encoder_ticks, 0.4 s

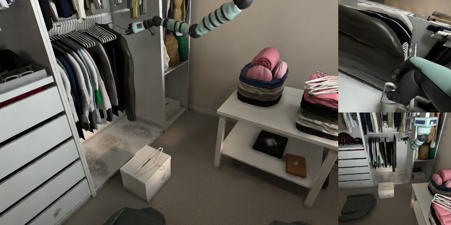R joints 40 49 56 -38 -28 -68, 719 -404 1136, 68 -65 -34, 69 72 0, 29, tips 15 25 124, 22 69 125, 5 68 125, -11 40 64, -27 38 57. Torso joints 429. Base. Camera 520 1431 1549, -4 -84 -54, -100 6 -2
2498,2605,2690,1615,1727,1278,29,15,25,124,22,69,125,5,68,125,-11,40,64,-27,38,57,429,0,0,2048

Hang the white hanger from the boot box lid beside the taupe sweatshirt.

2498,2589,2725,1607,1711,1293,30,15,24,124,23,69,125,5,69,125,-11,40,66,-27,37,60,429,0,0,2048
